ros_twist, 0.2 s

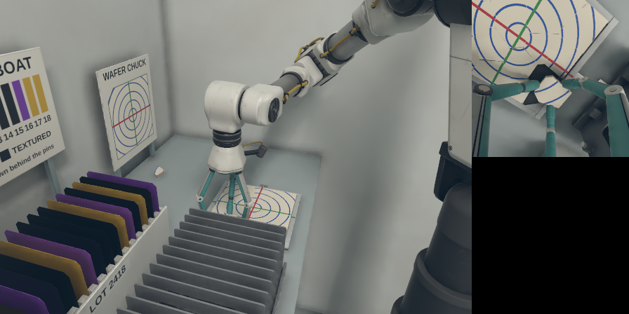R 327 -318 835, 0 0 -100, 42 91 0, 43, tips 0 -26 198, 25 15 199, -24 14 199. Base. Camera 458 304 1337, -21 -86 -47, -97 23 1

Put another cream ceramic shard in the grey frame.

twist: {linear: {x: 0.000, y: 0.000, z: 0.000}, angular: {x: 0.00, y: 0.00, z: 0.00}}
gripper: {position: 0.028}
thumb: {thumb_x: 0.000, thumb_y: 0.000, thumb_z: 0.000}
index: {index_x: 0.000, index_y: 0.000, index_z: 0.000}
middle: {middle_x: 0.000, middle_y: 0.000, middle_z: 0.000}
cmd_vel: {linear: {x: 0.000, y: 0.000}, angular: {z: 0.00}}
